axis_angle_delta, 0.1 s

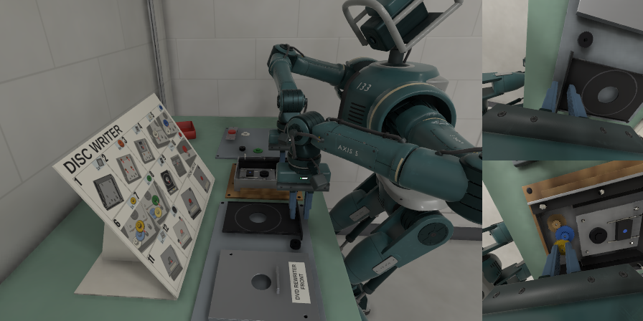R 324 126 24, 0 0 -100, 100 1 0, 12. L 305 339 27, -1 0 -100, 100 1 -1, 20. Base. Camera 385 914 448, 8 -89 -45, -100 -9 -1

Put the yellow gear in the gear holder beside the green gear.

right position: 0.1 -0.1 0.3; rotation: -0.37 0.76 -0.53 0.1; gripper: 0.7
left position: 0.0 0.0 0.5
